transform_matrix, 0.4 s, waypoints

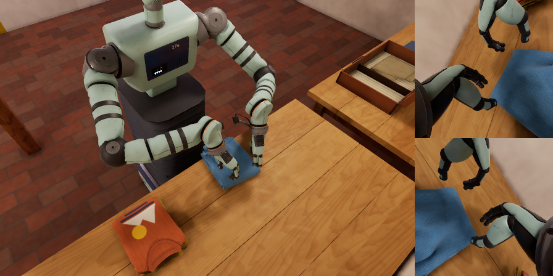R 513 -37 871, -11 -3 -99, 96 24 -11, 37, tips 13 14 105, 18 64 105, 4 65 105. L 530 80 871, -10 6 -99, -86 49 11, 37, tips 13 -14 104, 18 -64 105, 4 -64 105. Base. Camera 880 -405 1713, -49 38 -78, 61 79 0
right matrix: -0.242 0.964 -0.106 0.513 0.970 0.241 -0.030 -0.037 -0.003 -0.110 -0.994 0.871; gripper: 0.037; thumb: 0.013 0.014 0.105; index: 0.018 0.064 0.105; middle: 0.004 0.065 0.105
left matrix: -0.499 -0.861 -0.097 0.530 -0.867 0.495 0.061 0.080 -0.005 0.114 -0.993 0.871; gripper: 0.037; thumb: 0.013 -0.014 0.104; index: 0.018 -0.064 0.105; middle: 0.004 -0.064 0.105
base: 0.000 0.000 0.000

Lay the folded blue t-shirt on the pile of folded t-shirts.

right matrix: -0.243 0.963 -0.119 0.531 0.970 0.241 -0.031 -0.038 -0.002 -0.123 -0.992 0.839; gripper: 0.038; index: 0.018 0.065 0.105
left matrix: -0.499 -0.860 -0.106 0.550 -0.866 0.496 0.062 0.078 -0.001 0.122 -0.992 0.839; gripper: 0.038; index: 0.018 -0.065 0.105
